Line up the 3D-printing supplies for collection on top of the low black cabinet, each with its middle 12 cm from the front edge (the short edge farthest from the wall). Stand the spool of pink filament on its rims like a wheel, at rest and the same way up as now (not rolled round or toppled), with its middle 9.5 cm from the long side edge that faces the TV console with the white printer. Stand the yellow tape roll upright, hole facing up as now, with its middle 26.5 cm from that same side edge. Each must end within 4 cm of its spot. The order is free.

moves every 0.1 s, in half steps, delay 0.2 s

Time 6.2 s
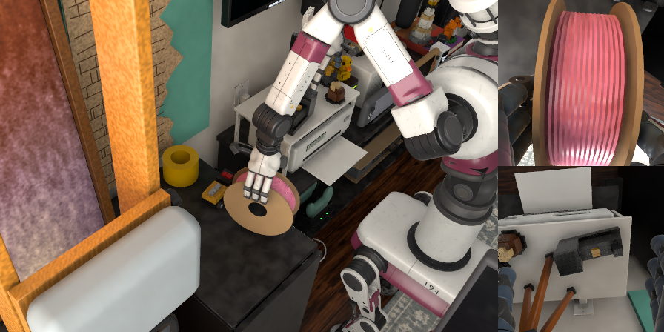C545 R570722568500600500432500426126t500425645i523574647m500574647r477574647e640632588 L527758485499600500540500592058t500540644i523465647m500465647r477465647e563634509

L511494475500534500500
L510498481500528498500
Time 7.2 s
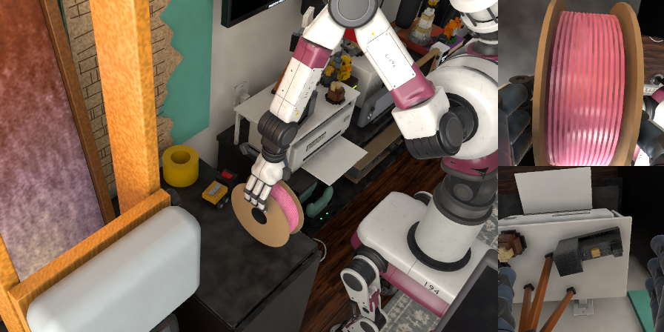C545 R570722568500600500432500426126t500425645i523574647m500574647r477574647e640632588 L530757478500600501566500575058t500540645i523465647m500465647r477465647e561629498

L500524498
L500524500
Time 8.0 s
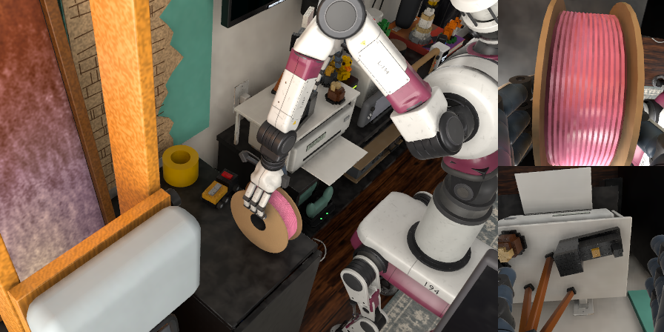C545 R570722568500600500432500426126t500425645i523574647m500574647r477574647e640632588 L530764478500600501566500575058t500540644i523465646m500465646r477465647e555632494

hold
L502506500t500484498i500509499m500509499r500509499
L500504500t500501500i500501500m500501500r500501500
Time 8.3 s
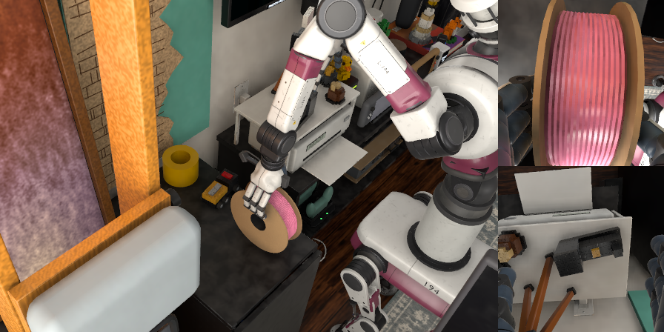C545 R570722568500600500432500426126t500425645i523574647m500574647r477574647e640632588 L530764478500600500566500575058t500540644i523465646m500465646r477465647e555632494

Lt500502500i500499500m500499500r500499500
Lt500502500i500497500m500497500r500497500
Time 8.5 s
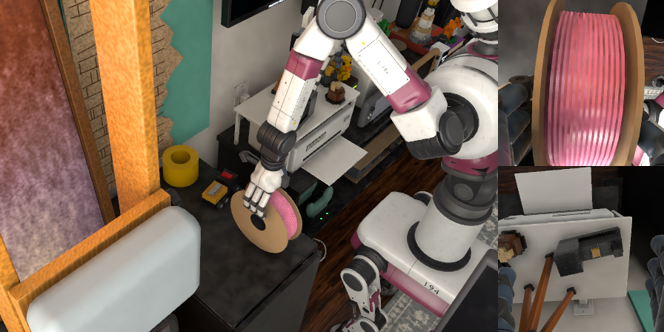C545 R570722568500600500432500426126t500425645i523574647m500574647r477574647e640632588 L530765478499600501566500575059t500541645i523464646m500464647r477464647e555632493

Lt500503500i500496500m500496500r500496500
Lt500507500i500490500m500490500r500490500
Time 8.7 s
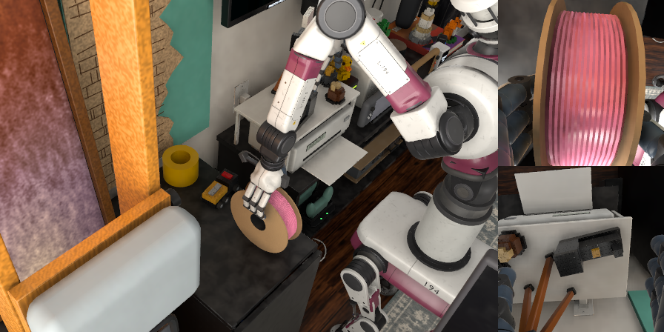C545 R570722568500600500432500426126t500425645i523574647m500574647r477574647e640632588 L530765478500600500566500575062t500543645i523463647m500463647r477463647e555633494

Lt500508500
L500496502t500504500
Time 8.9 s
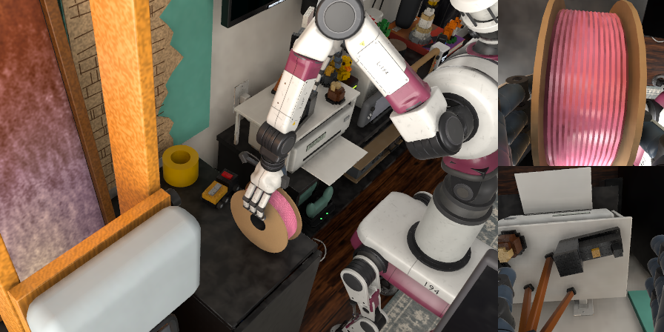C545 R570722568500600500432500426126t500425645i523574647m500574647r477574647e640632588 L530765478500600500566500575065t500544645i523461647m500461647r477461647e555633494

L495480507
L490460515
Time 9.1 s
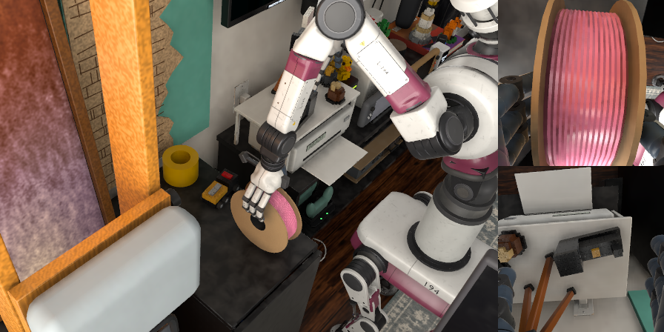C545 R570722568500600500432500426126t500425645i523574647m500574647r477574647e640632588 L530765478500600501566500575076t500549645i523455647m500455647r477455647e555633494

L479440524
L466426532500500502500
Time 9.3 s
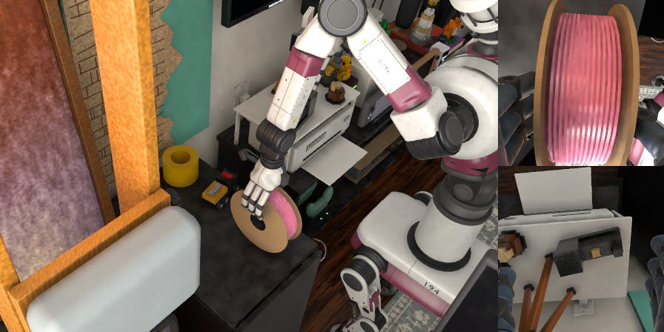C545 R570722568500600500432500426126t500425645i523574647m500574647r477574647e640632588 L529762479500600501566500575078t500549645i523453647m500453647r477454647e556632495

L451426542502498502500
L439436551502496502500e538506551
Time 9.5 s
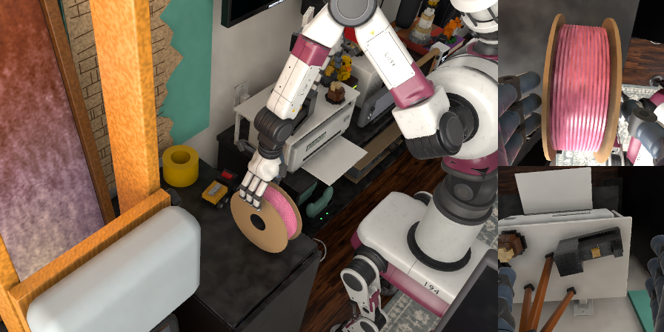C545 R570722568500600500432500426126t500425645i523574647m500574647r477574647e640632588 L526755481500600501566500575078t500549645i523453647m500453647r477453647e561630500

L426462560503494504500e511524542
L416488564507492507500e488532529
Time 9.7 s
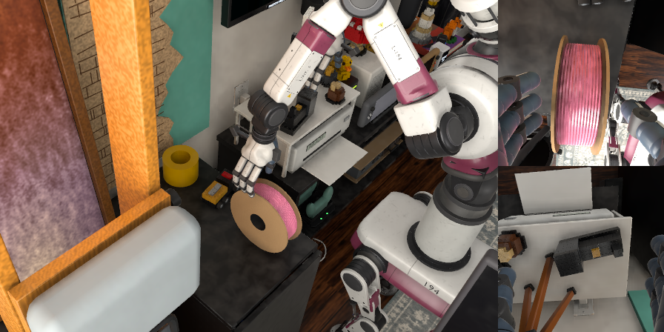C545 R570722568500600500432500426126t500425645i523574647m500574647r477574647e640632588 L521747486498600501565500576078t500549645i523453647m500453647r477453647e567628506

L412508564509490511500e472538517
L414520560510486513500
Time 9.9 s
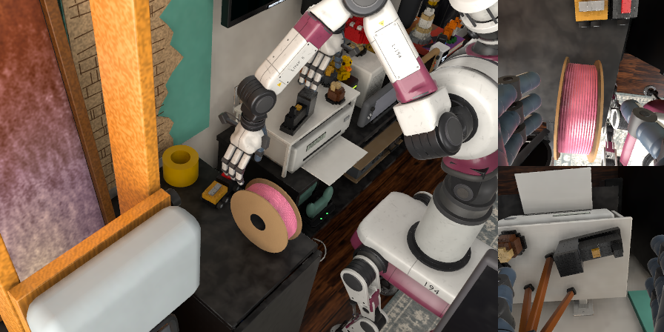C545 R570722568500600500432500426126t500425645i523574647m500574647r477574647e640632588 L513744493497600502564500577078t500549645i523453647m500453647r477453647e569631511

L416534560512484516500
L416546558514482516500
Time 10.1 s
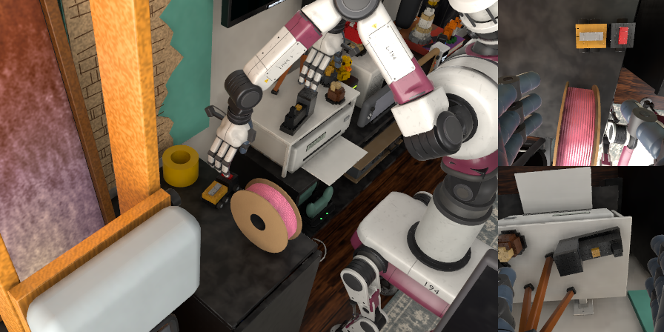C545 R570722568500600500432500426126t500425645i523574647m500574647r477574647e640632588 L503745499493600505560501580078t500549645i523453647m500453647r477453647e567635513

L419552555514482518500
L421556551516480518500
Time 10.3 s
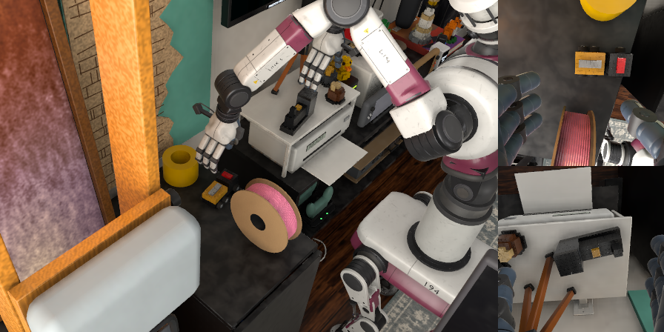C545 R570722568500600500432500426126t500425645i523574647m500574647r477574647e640632588 L494749505488599508556500583078t500549645i523453647m500453647r477453647e563639514

L423558551516480520500
L423560549516480520500e460566499
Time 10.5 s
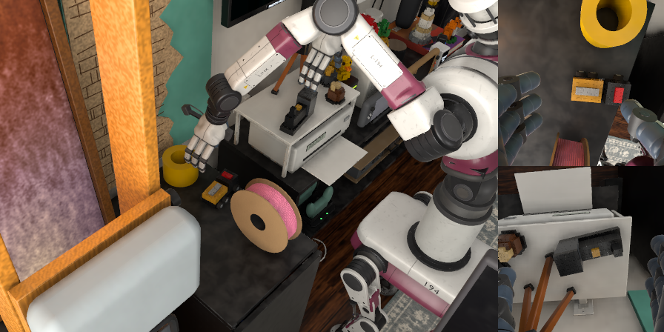C545 R570722568500600500432500426126t500425645i523574647m500574647r477574647e640632588 L486755511481598512550499587078t500549645i523453647m500453647r477453647e558645514

L428558548514482518500
L434552542512482516500
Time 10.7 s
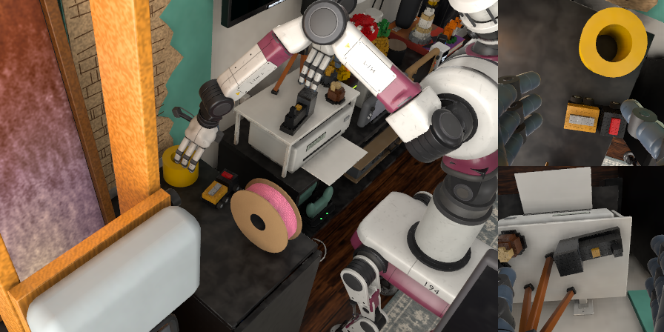C545 R570722568500600500432500426126t500425645i523574647m500574647r477574647e640632588 L478761517474595515544497590078t500549645i523453647m500453647r477453647e553651514

L450540530510486513500
L466526518507490511500
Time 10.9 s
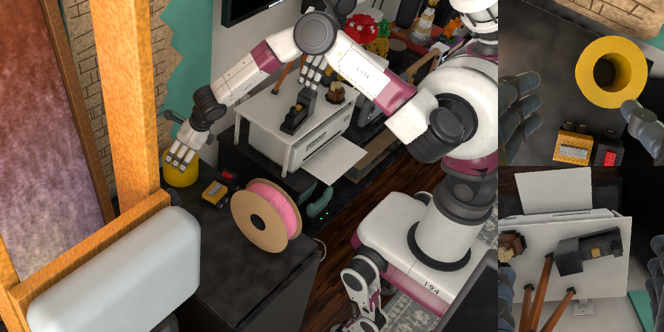C545 R570722568500600500432500426126t500425645i523574647m500574647r477574647e640632588 L470766522468593518538496592078t500549645i523453647m500453647r477453647e550659515

L483512508
hold
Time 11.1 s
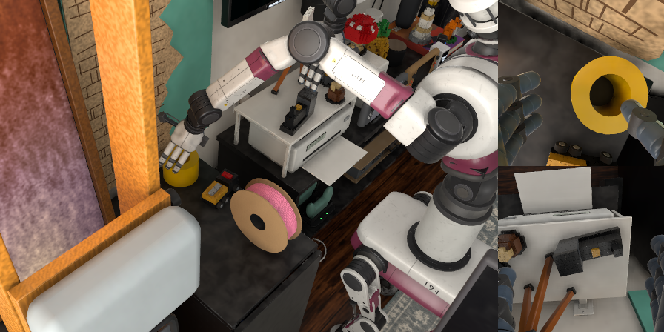C545 R570722568500600500432500426126t500425645i523574647m500574647r477574647e640632588 L465770524464591519534494594078t500549645i523453647m500453647r477453647e548665515

hold
hold
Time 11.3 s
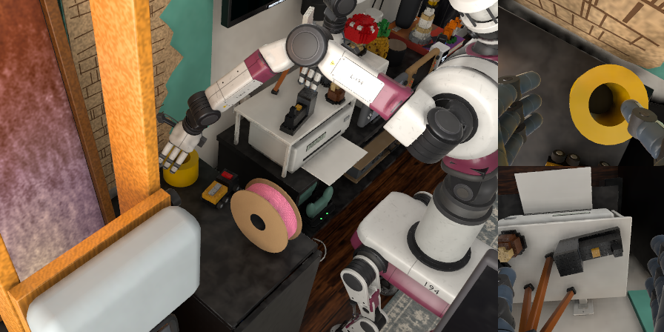C545 R570722568500600500432500426126t500425645i523574647m500574647r477574647e640632588 L464771525462591519533494594078t500549645i523453647m500453647r477453647e547667515

hold
L500520500502500500500t500494500i500505500m500505500r500505500
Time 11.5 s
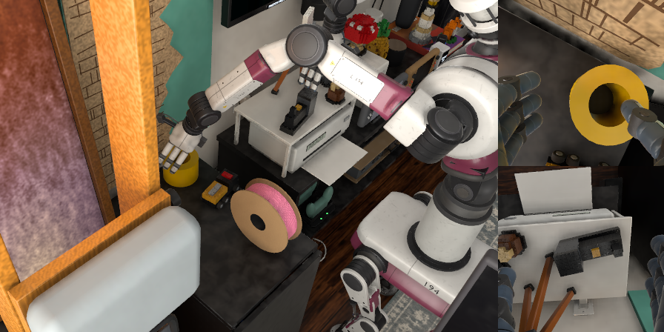C545 R570722568500600500432500426126t500425645i523574647m500574647r477574647e640632588 L464771525462591519533494594078t500549645i523453647m500453647r477453647e547667515

L502542502
L502568500i500505500m500505500r500505500
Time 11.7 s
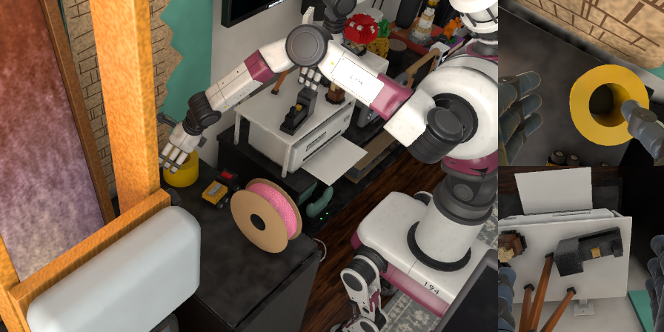C545 R570722568500600500432500426126t500425645i523574647m500574647r477574647e640632588 L464771525462590519533494594078t500549645i523453647m500453647r477453647e547667514

L502576502t500495500i500505500m500505500r500505500
L502566500t500495500i500505500m500505500r500505500
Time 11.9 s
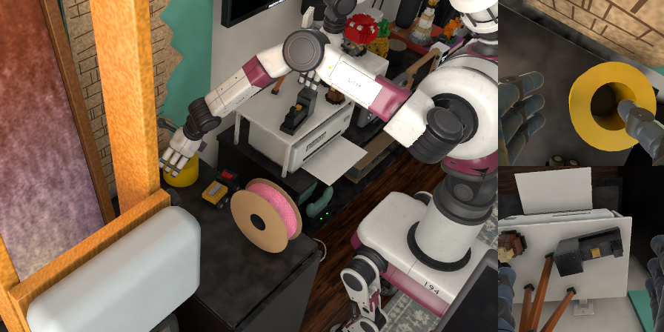C545 R570722568500600500432500426126t500425645i523574647m500574647r477574647e640632588 L464777525462590520533493594071t500545645i523457646m500457647r477457647e545669514

L500544500t500495500i500505500m500505500r500505500e492536497
L500522502t500495500i500505500m500505500r500505500e498520500
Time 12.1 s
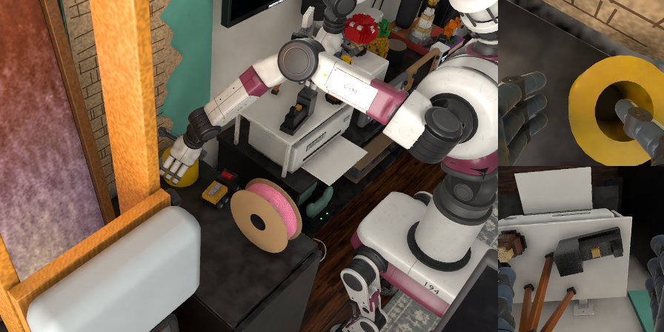C545 R570722568500600500432500426126t500425645i523574647m500574647r477574647e640632588 L464785525462590520533494594066t500543645i523459647m500459647r477459647e543675513

Lt500495500i500505500m500505500r500505500e500508500
Lt500495500i500505500m500505500r500505500
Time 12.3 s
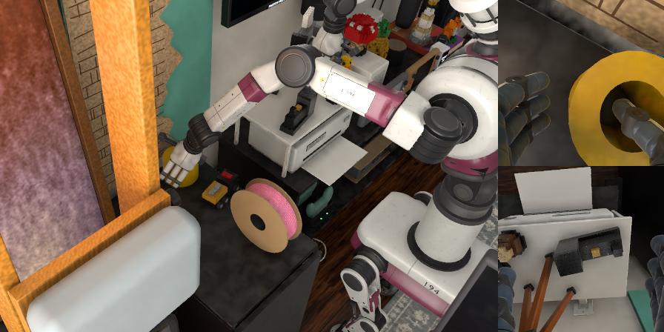C545 R570722568500600500432500426126t500425645i523574647m500574647r477574647e640632588 L464789525462590520533494594061t500540645i523462647m500462647r477462647e542679512

Lt500495500i500505500m500505500r500505500
Lt500495500i500505500m500505500r500505500
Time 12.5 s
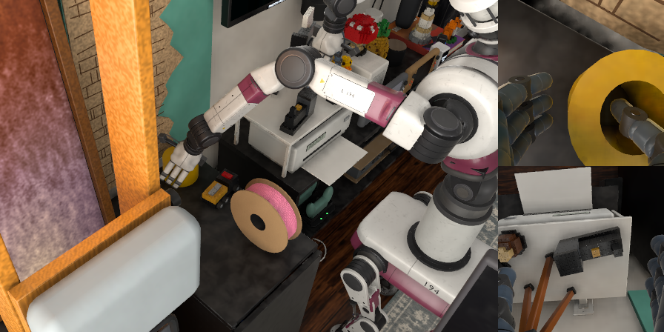C545 R570722568500600500432500426126t500425645i523574647m500574647r477574647e640632588 L464790526462590520533493594055t500538645i523465647m500465647r477465647e542680512

Lt500495500i500505500m500505500r500505500
Lt500495500i500505500m500505500r500505500
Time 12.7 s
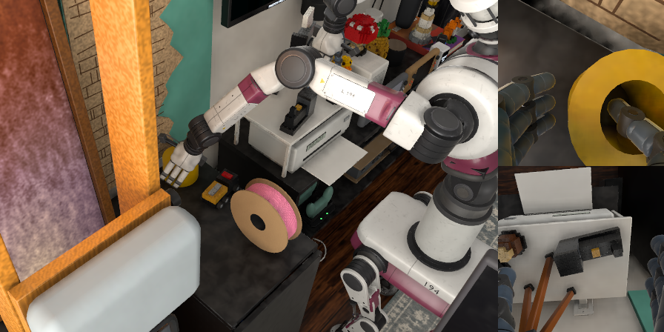C545 R570722568500600500432500426126t500425645i523574647m500574647r477574647e640632588 L464790526462590520533493594050t500535645i523467647m500467647r477467647e542680512

Lt500495500i500505500m500505500r500505500
Lt500495500i500505500m500505500r500505500
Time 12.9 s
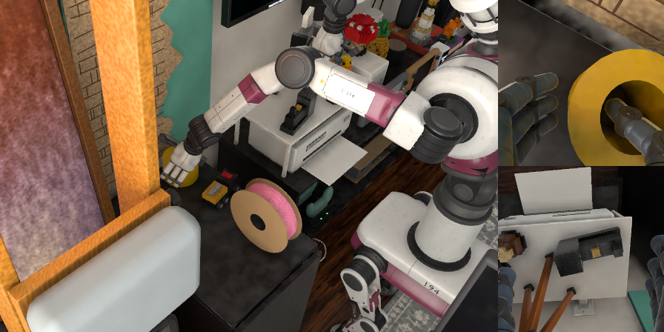C545 R570722568500600500432500426126t500425645i523574647m500574647r477574647e640632588 L464790526462590520533493594045t500533645i523470647m500470647r477470647e542680512

Lt500495500i500505500m500505500r500505500
Lt500495500i500505500m500505500r500505500
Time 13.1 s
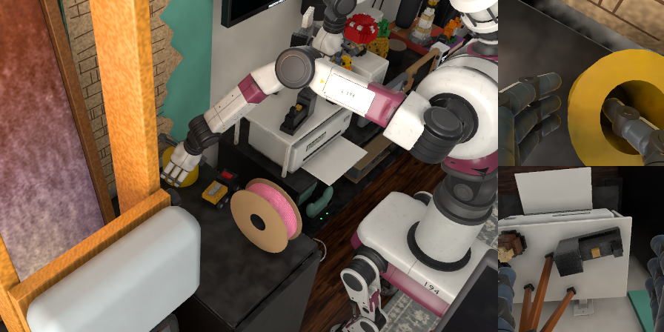C545 R570722568500600500432500426126t500425645i523574647m500574647r477574647e640632588 L464790526462590520533493594040t500530645i523473647m500473647r477473647e542680512

Lt500495500i500505500m500505500r500505500
Lt500495500i500505500m500505500r500505500
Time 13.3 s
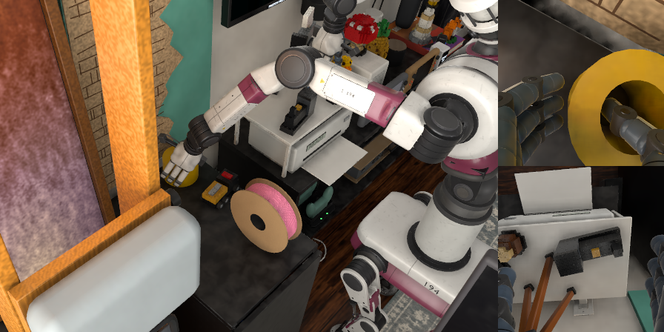C545 R570722568500600500432500426126t500425645i523574647m500574647r477574647e640632588 L464790526462590520533493594034t500527645i523476647m500476647r477476647e542680512

Lt500495500i500505500m500505500r500505500
Lt500496500i500505500m500505500r500505500
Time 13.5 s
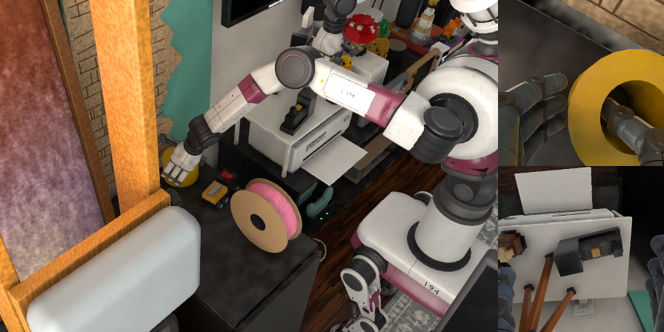C545 R570722568500600500432500426126t500425645i523574647m500574647r477574647e640632588 L464790526462590520533493594029t500525645i523479647m500479647r477479647e542680512

Lt500496500i500505500m500501500r500505500
Lt500501500i500505500r500501500
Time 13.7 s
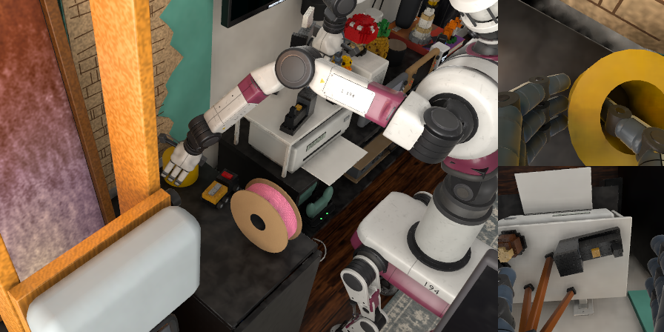C545 R570722568500600500432500426126t500425645i523574647m500574647r477574647e640632588 L464790526462590520533493594024t500522645i523481647m500481647r477481647e542680512

Li500505500
Li500505500
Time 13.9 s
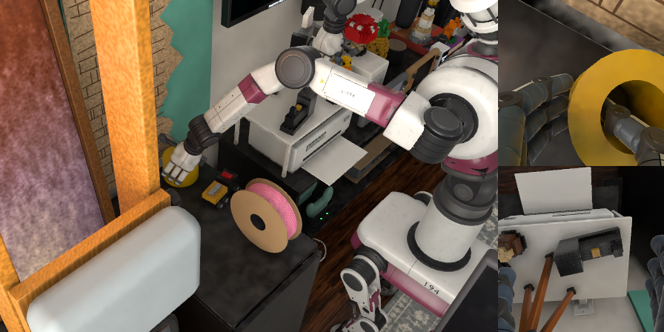C545 R570722568500600500432500426126t500425645i523574647m500574647r477574647e640632588 L464790526462590520533493594024t500522645i523484647m500481647r477482647e542680512

Li500505500
Lt500495499i500502499m500503499r500503499
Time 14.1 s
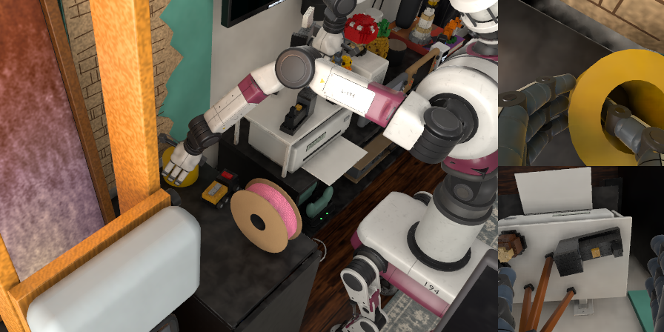C545 R570722568500600500432500426126t500425645i523574647m500574647r477574647e640632588 L464790526462590520533493594025t500523645i523487647m500481647r477482647e542680512

Lt500483494i500507497m500509497r500509497
Lt500473488i500512494m500514495r500514495
Lt500473488i500513494m500514495r500514495
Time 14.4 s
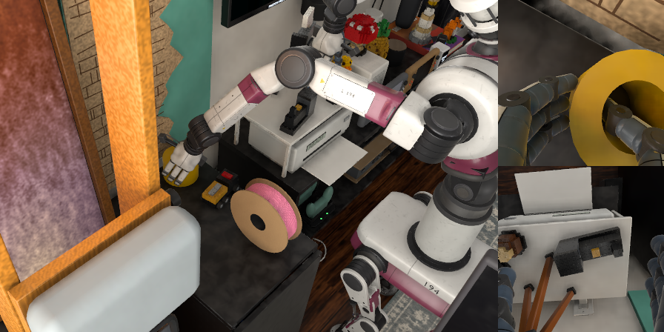C545 R570722568500600500432500426126t500425645i523574647m500574647r477574647e640632588 L464790526462590520533493594024t500523645i523488647m500482647r477483647e542680512

Lt500480491i500510495m500511496r500511496
L500492498t500480492i500510496
L500480498
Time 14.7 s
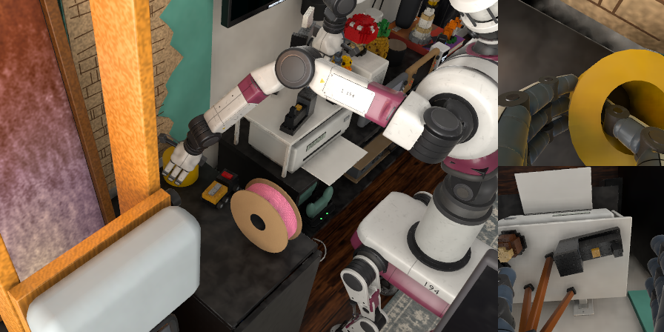C545 R570722568500600500432500426126t500425645i523574647m500574647r477574647e640632588 L464790526462590520533494594020t500521644i523489646m500483646r477484646e542680512

L500458498
L502436496
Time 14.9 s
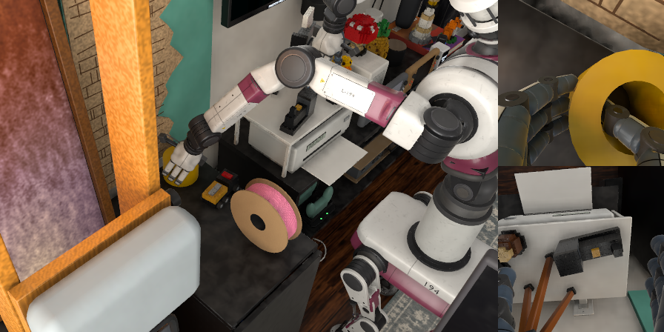C545 R570722568500600500432500426126t500425645i523574647m500574647r477574647e640632588 L464789525462590520533494594021t500521644i523489646m500483646r477484646e542680512

L506420485t500478490i500512495m500513495r500513495
L512414467t500475488i500513494m500514495r500514494e515420490
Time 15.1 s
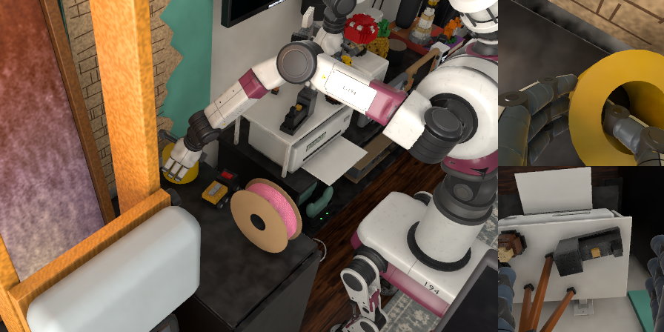C545 R570722568500600500432500426126t500425645i523574647m500574647r477574647e640632588 L464784525462590520533494594021t500521644i523489646m500483646r477484646e543676512

L519430442t500472487i500515494m500515495r500516494e508420469
L530464419e490430436
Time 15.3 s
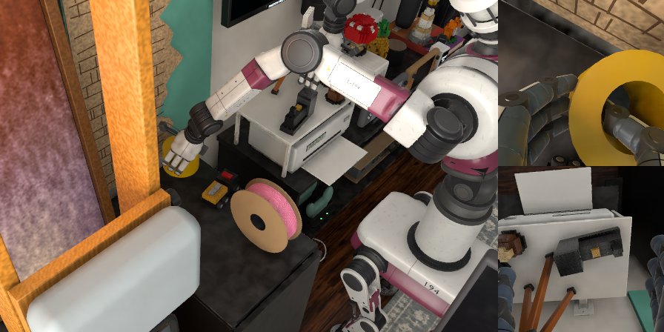C545 R570722568500600500432500426126t500425645i523574647m500574647r477574647e640632588 L465775523461590520533494594021t500521644i523489646m500483646r477484646e544669512

L536490402m500515494e479440411
L539500396e475448390
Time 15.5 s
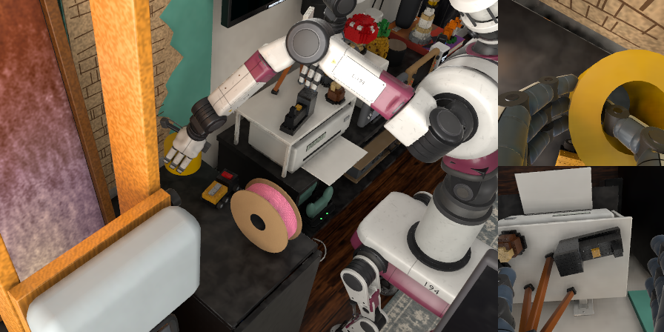C545 R570722568500600500432500426126t500425645i523574647m500574647r477574647e640632588 L468768516461590520533494594020t500521644i523489646m500483646r477484646e545660509

L539498396e478456380
L541498396e483466375
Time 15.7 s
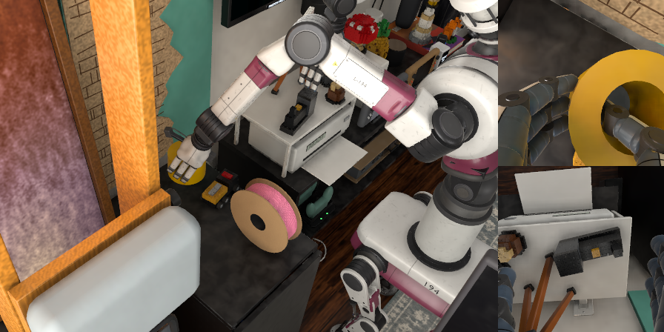C545 R570722568500600500432500426126t500425645i523574647m500574647r477574647e640632588 L472768506461590520533494594020t500520644i523489646m500483646r477484646e543654500

L541500396e495472391
L543502398e501482426
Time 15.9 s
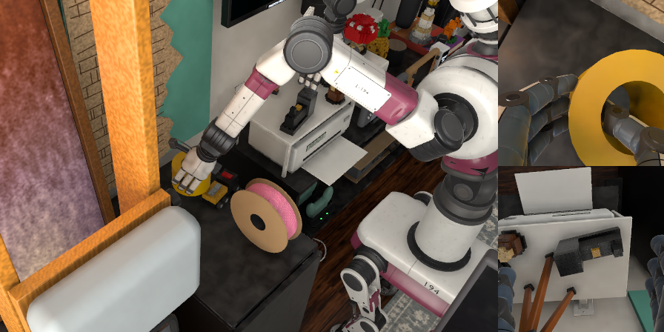C545 R570722568500600500432500426126t500425645i523574647m500574647r477574647e640632588 L476768495461590520533493594020t500520644i523489646m500483646r477484646e541649487

L541504398
L541506398
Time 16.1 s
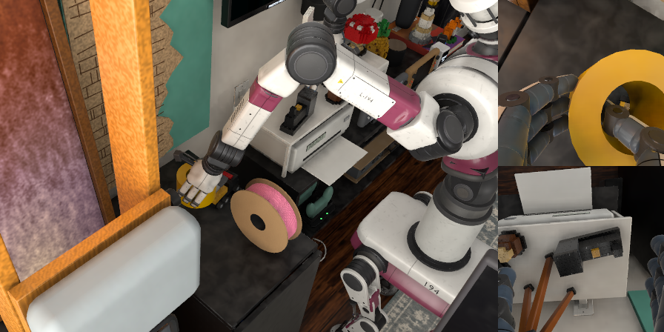C545 R570722568500600500432500426126t500425645i523574647m500574647r477574647e640632588 L480768484462590520533493594020t500520644i523489646m500483646r477484646e540646474

L539514398
L539522398
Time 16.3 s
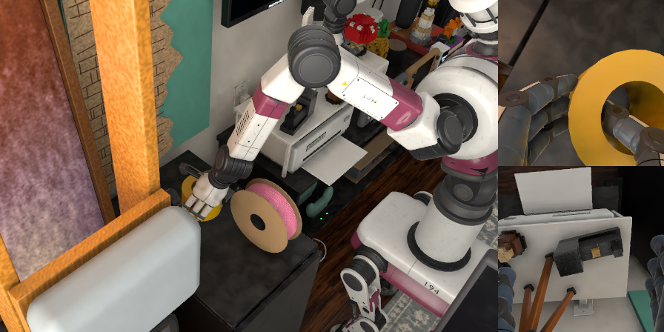C545 R570722568500600500432500426126t500425645i523574647m500574647r477574647e640632588 L485769473462590520533493594020t500520644i523489646m500483646r477484646e541644469

L536532402
L536540406
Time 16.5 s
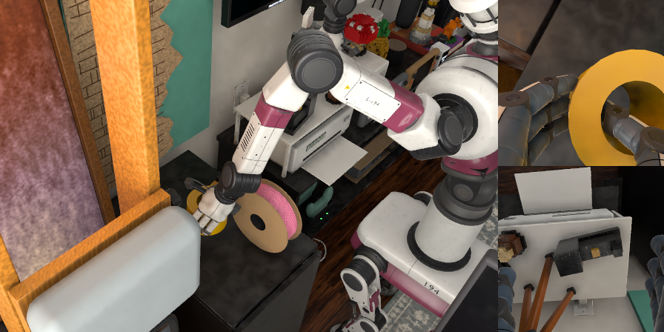C545 R570722568500600500432500426126t500425645i523574647m500574647r477574647e640632588 L489770463462590520533493594020t500520644i523489646m500483646r477484646e541644465

L533542413
L530538423
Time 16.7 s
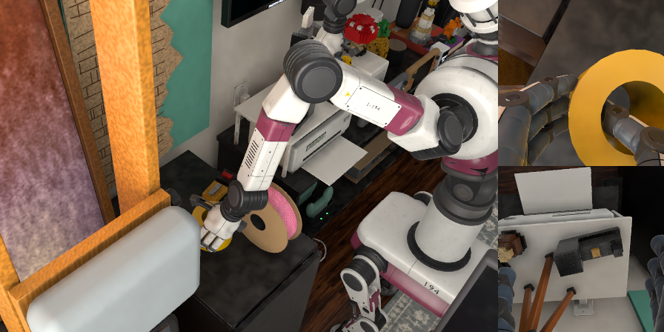C545 R570722568500600500432500426126t500425645i523574647m500574647r477574647e640632588 L493774452462590520533493594020t500520644i523489646m500483646r477484646e540647460

L523530440
L517522458
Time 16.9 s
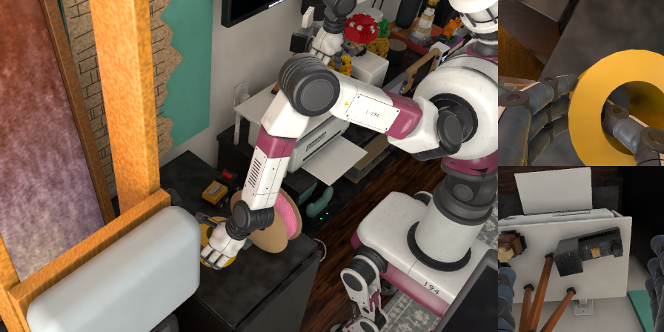C545 R570722568500600500432500426126t500425645i523574647m500574647r477574647e640632588 L496779444462590520533493594020t500520644i523489646m500483646r477484646e538651454

L509512475
hold
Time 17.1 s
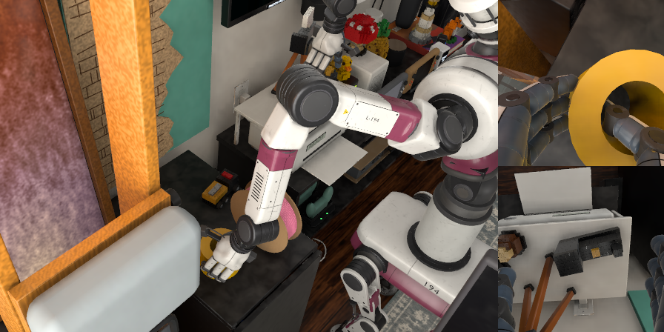C545 R570722568500600500432500426126t500425645i523574647m500574647r477574647e640632588 L498782438462590520533493594020t500520644i523489646m500483646r477484646e537654450

hold
hold
